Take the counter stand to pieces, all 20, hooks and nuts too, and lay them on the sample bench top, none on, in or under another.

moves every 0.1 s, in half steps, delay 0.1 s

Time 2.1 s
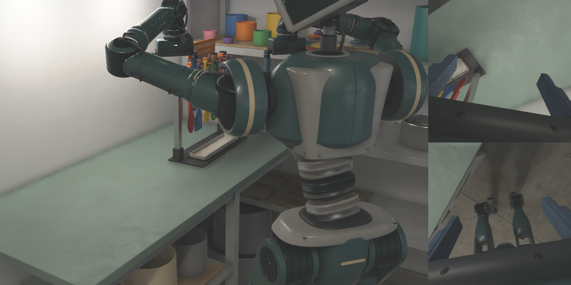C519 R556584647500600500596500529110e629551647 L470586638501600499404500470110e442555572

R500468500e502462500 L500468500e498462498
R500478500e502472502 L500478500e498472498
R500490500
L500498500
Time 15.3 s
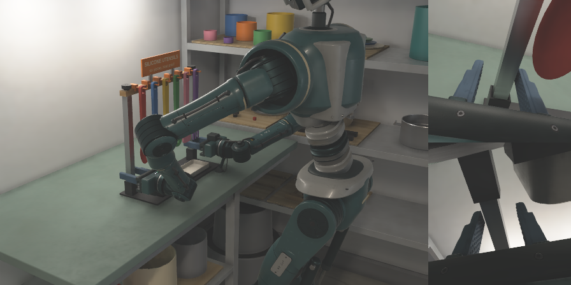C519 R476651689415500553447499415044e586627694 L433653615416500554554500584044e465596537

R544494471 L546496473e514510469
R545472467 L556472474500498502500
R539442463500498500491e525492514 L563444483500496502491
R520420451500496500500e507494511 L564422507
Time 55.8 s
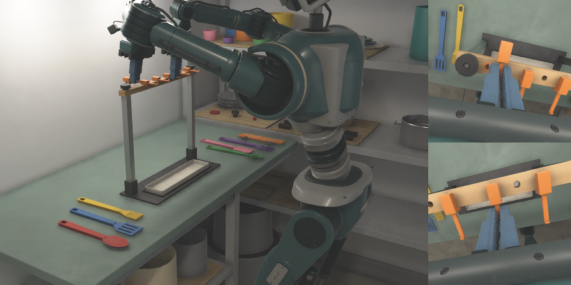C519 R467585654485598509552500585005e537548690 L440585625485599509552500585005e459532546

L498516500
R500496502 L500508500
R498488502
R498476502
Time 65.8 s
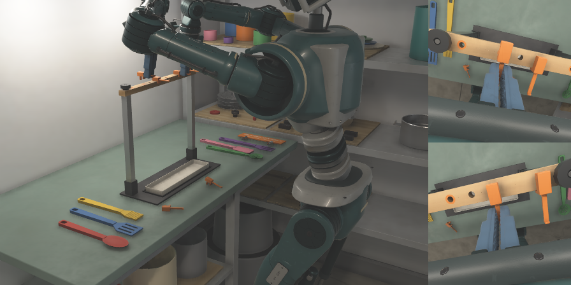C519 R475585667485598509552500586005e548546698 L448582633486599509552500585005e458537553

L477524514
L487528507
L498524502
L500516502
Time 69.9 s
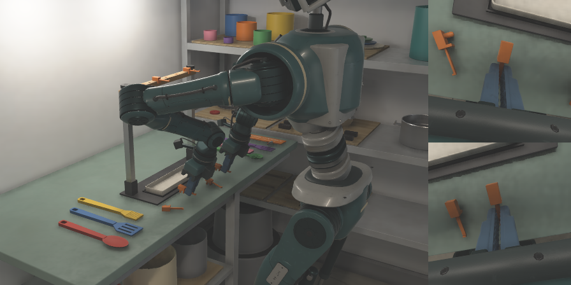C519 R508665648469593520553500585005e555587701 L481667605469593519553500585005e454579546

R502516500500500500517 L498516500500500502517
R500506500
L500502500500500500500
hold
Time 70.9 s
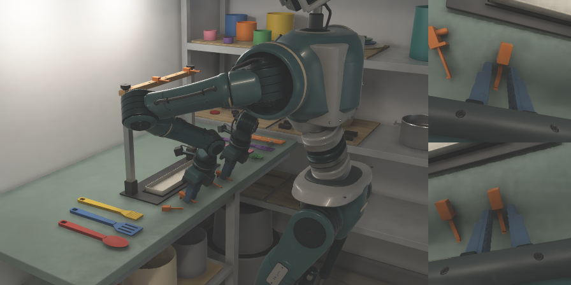C519 R508669648468593519553500585022e554588700 L481672605468593519553500585022e454582546

R498456500 L500456500
R500444502 L500442502
R497422508e501450516 L501422508e492446497
R495404512500500498504e503434518 L501406514500500498504e492434501
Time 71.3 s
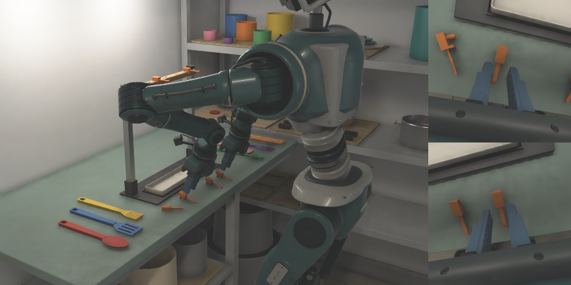C519 R508659649468593519553500585022e555584702 L481661605468593520553500585022e453577545

R491392515498502496500e510428521 L501394520
R491388519496502494500e517426517 L500388524498500496500
R490386521496500494500 L500388528496500496500
R488388523496500494500 L500388530496498496500
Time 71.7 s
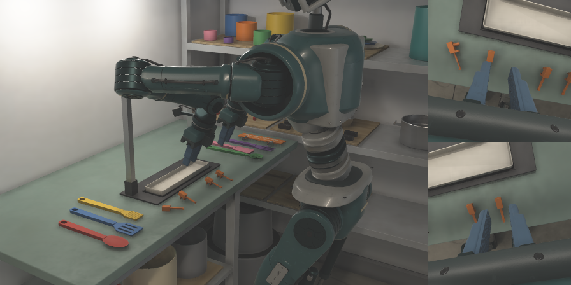C519 R506634653471594518553500585026e558566707 L481636610471594519553499585026e452559545

R488388525497500492500 L498388530496498494500
R486390527497500492500 L496390532496500494500
R484390527497500492500e520442501 L494392534497500492500
R484392529497500492500e518444499 L491392535495500492500
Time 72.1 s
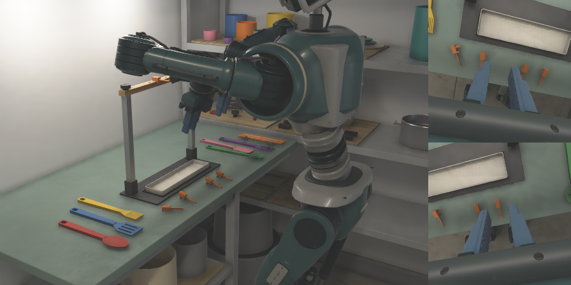C519 R504613657476596515553500585026e563557708 L480616616474595517552499585026e454549545

R480392533495500492500e516450497 L487394539495500492500
R475396536494500494500e510460495 L483396543495500492500
R467400542496500494500e501462490 L474400548495500492500
R461410545496500494500 L464406551494500494500
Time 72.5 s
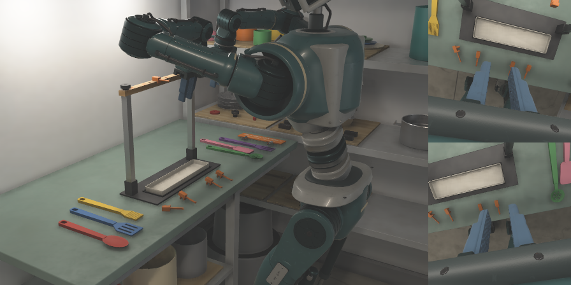C519 R500591664480597512552500585026e566547708 L477594625480597513552499585026e457539548

R450430550496500494500 L452424559496500494500
R442452554496500496500 L441444562496500496500
R440480550498500496500 L440474558496500496500e512496549
R447498540 L446496546e509502541
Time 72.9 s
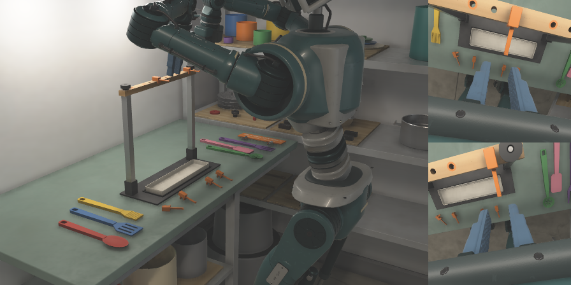C519 R489577674484598509552501585026e563542705 L467579637485598510552500585026e460534557

R468506524 L468506526
R489504509500500500500
hold
hold
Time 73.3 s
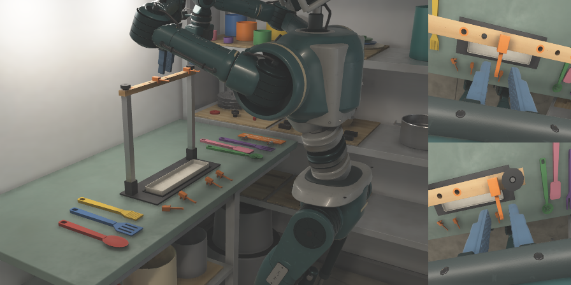C519 R484578678485599508552500585026e558542703 L462580641486599509552500585026e461535562

R498512500 L496512502
R496524502 L494524504
R494532502 L494532504
R496530502 L496530502
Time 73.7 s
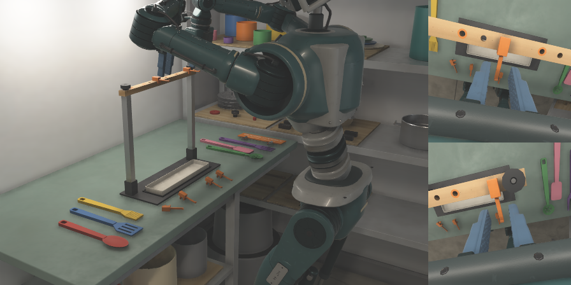C519 R483581679485599509552500585026e558543704 L461583642485598510552500585026e461536562

R498522502 L496524502
R498514502500500500474 L498514502500500500474
R498508500 L500508500
L500504500
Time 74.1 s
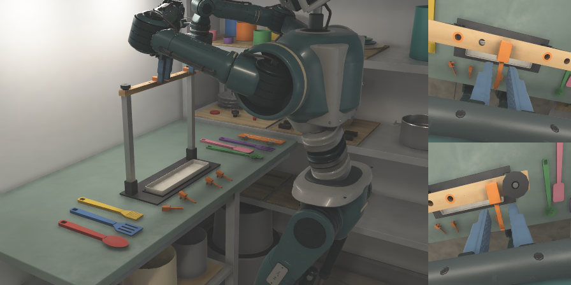C519 R482585679485599509552500585021e558545704 L460587642485598510552500585015e460538562

R500502500
hold
R500502500 L500494500
R500504500 L500488500
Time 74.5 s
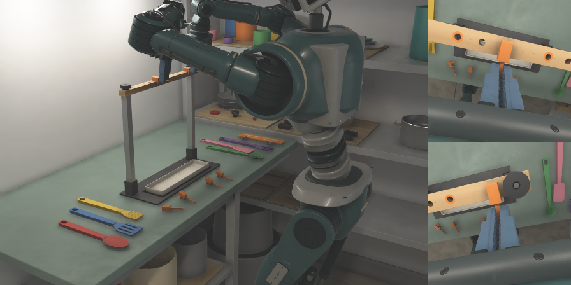C519 R482585679485599509552500585005e558546704 L460587642485598509552500585005e460539562

L500478500
L502470500
L500478500
L496484502
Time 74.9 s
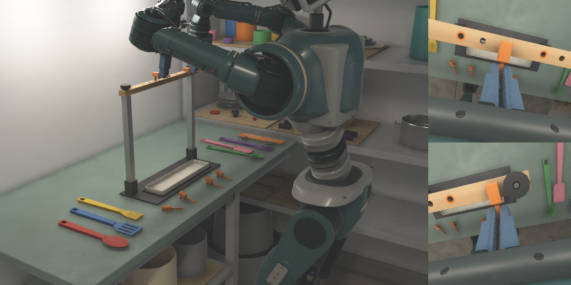C519 R482585679485598509552500585005e558546704 L460583642485598510552500585005e460537562

L485490509
L475498516
L466508522e507502521
L466516522
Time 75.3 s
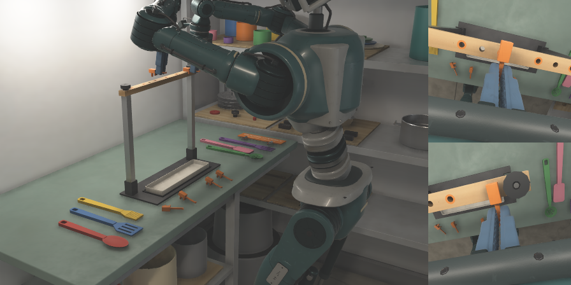C519 R482585679485598509552500585005e558546704 L456582645486599509552500585005e461537565

L477522514
L489528507
L496524502
L500516502
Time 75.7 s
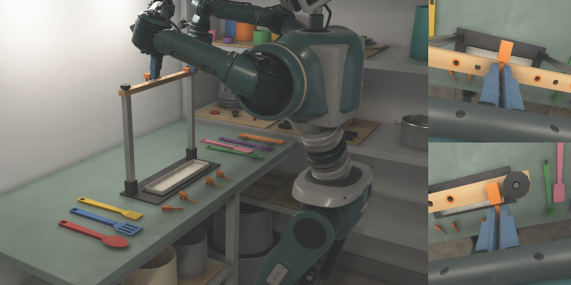C519 R482585679485599509552500585005e558546704 L453586647485598509552500585005e461539567

R500496500
R500488500
R500478502
R500466500e500478494 L500506500
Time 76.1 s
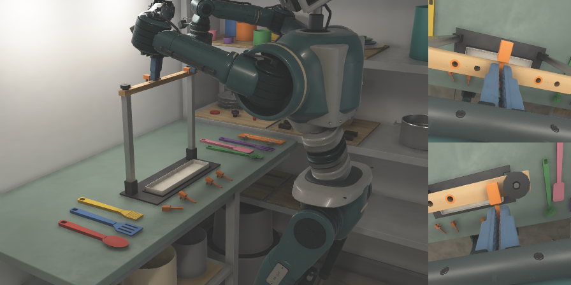C519 R482584679486599508552500585005e558546704 L453587647485598510552500585005e461540567

R500472500 L500494498
R498476500 L500480500
R500484502 L500462500
R500488500 L502456500
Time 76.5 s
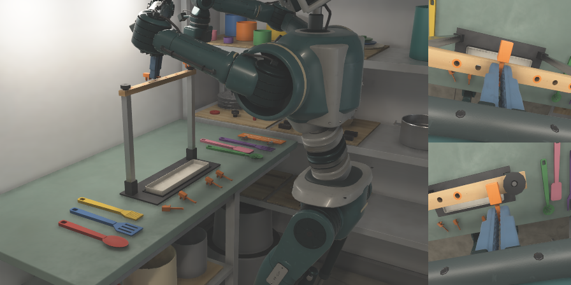C519 R482578679485599509552500585005e558542703 L453583647485598510552499585005e462538567

R500492500 L500470500
hold
hold
hold
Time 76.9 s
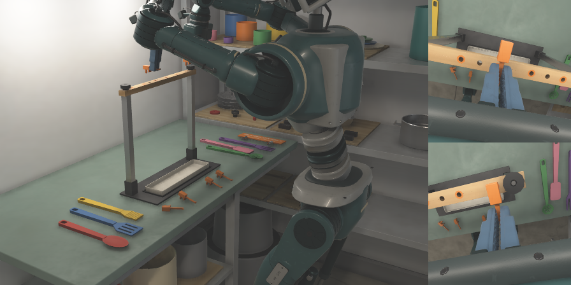C519 R482577679485599509552500585005e558542703 L453579647485598509552500585005e462537567

R521498488502500504500 L521492486500500502500
R544500473504502506500 L544486471502500504500e496478468
R559510466505502508500 L567492457504500506500e493476453
R561528466505500508500 L578510450504500506500e493482453
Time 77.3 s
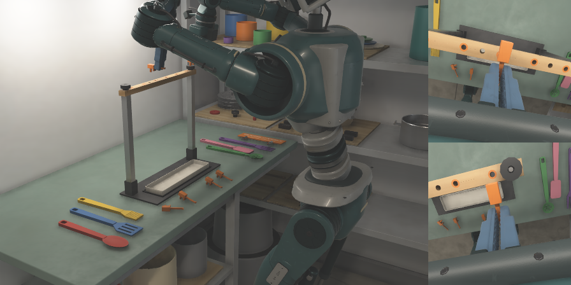C519 R490578675481598511553500585005e563541705 L461577642482598511552500585005e462533562

R554552470505500508500 L574540451504500506500e489500459
R548572475504502506500 L566566455502500506500
R540588479504502506500 L555588462502500504500
R535598483504500506500 L547600467502500504500
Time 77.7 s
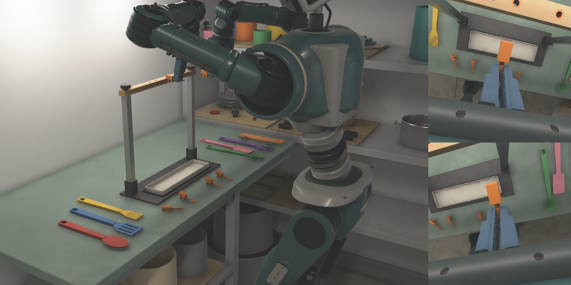C519 R499589670477596515553500585005e569545708 L473587633478597513552501585005e460534556

R533604484504500504500e515540511 L536606473502500504500e488534501
R533608486504500504500e511542509 L532608476504502504500e490536505
R531610488e509546509 L528610480504502504500
R529612490502500502500 L523612482504500504500
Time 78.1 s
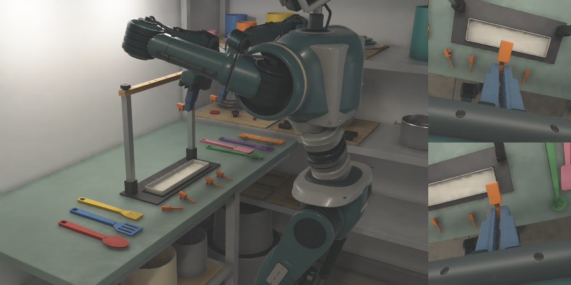C519 R507614666473595517553500584005e573556712 L481612627474595515553501585005e457543556

R527612490502500502500 L521612484504500504500
R527612490502500502500 L519612483504500504500
R527610490502500502500 L519612483504500504500
R527608492502500504500e500554496 L517612485502500504500
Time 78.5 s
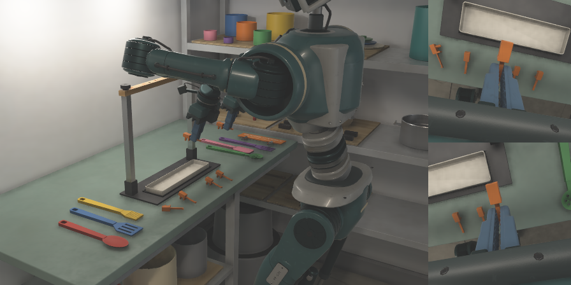C519 R511634665472594519554499584005e573566712 L485632624471594517552500585005e455553560

R525604492502500504500 L517614485502500504500
R521598493502498504500 L515614485
R516588495 L515608487504502502500
R514578495502500504500 L513598489
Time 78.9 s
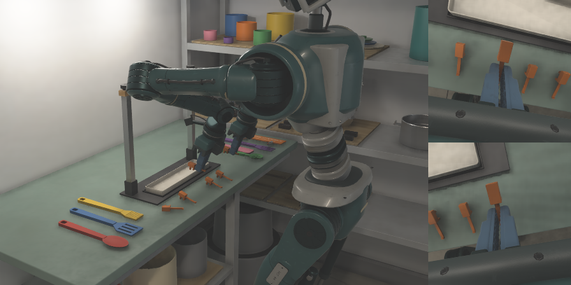C519 R516656663470593520553500585005e573578711 L489656621469593518553501585005e456569565

R508562497 L507574492
R504546498e496522494 L502550496
R500528500 L500528500
R500516500500500500517 L500516500500500500517
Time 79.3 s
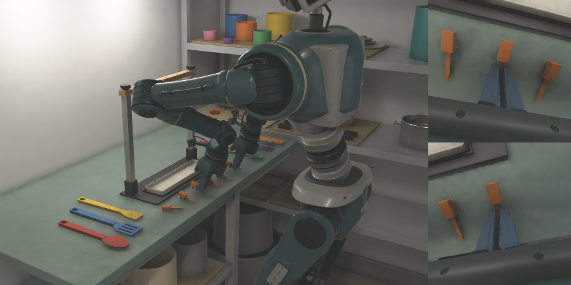C519 R517668663468593520553500585005e573586709 L490671620469593520553500585005e458581566

hold
L500502500
hold
hold
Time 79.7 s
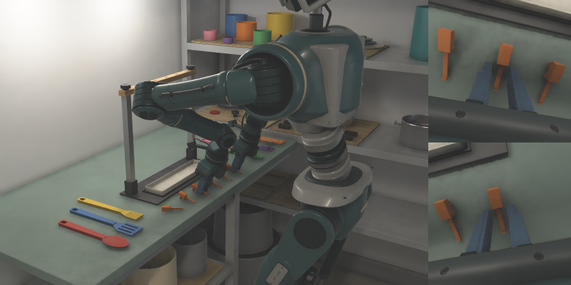C519 R517669663468593520553500584022e573587708 L490672619469593520553500585022e459581566

hold
hold
hold
hold
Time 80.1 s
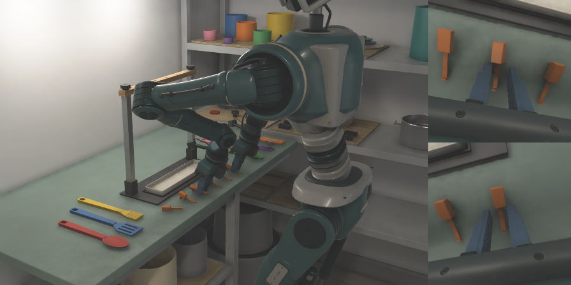C519 R517669663468593520553500584022e573587708 L490672620469593520553500585022e459581566

hold
hold
hold
R500490500 L500488500
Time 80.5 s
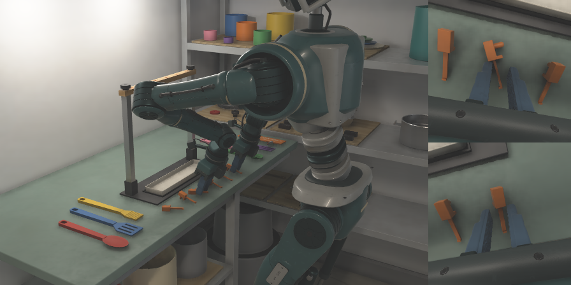C519 R517669663468593520554500584022e573587708 L490671620469593520553500585022e459581566

R500476500 L500474500e496478502
R500458500 L500458500e492464499
R500444500498502500500 L500450500
R498432502496512500500 L496468500498498500500
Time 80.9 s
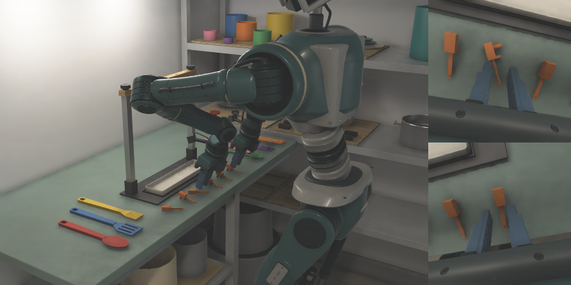C519 R517661663468593520554500584022e574583710 L490664620469593520553500585022e457575566

R498424504494524498522e501466508 L490488499496500498522
R498418506492532497500e498462506 L486470501494500498500
R496416506490536499500e500460506 L482434501492500497500
R496412506490540499500e498458506 L480410501492500495500
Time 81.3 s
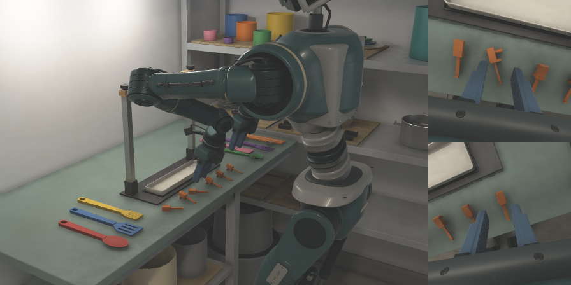C519 R517647664473594521567503574036e574577711 L488658620470594517553502585038e457572565

R491410507490540497500 L476404498492500495500
R487408509490538497500 L472404496492500495500
R487408511490540499500 L468402496490500493500
R485408513490540499500 L466402496490502493500
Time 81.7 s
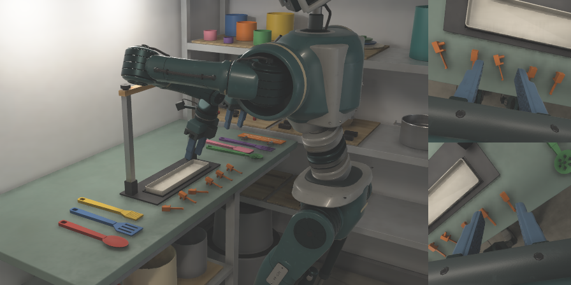C519 R515628665479596520585507552044e574569712 L483639619473596512553505585044e455558559

R481408515490540497500 L464402495492502493500
R477410516490538497500e484454493 L462402493492502493500
R475412518490538497500e488454495 L459402491493504491500
R472416520490538497500e483458491 L457404491493506491500
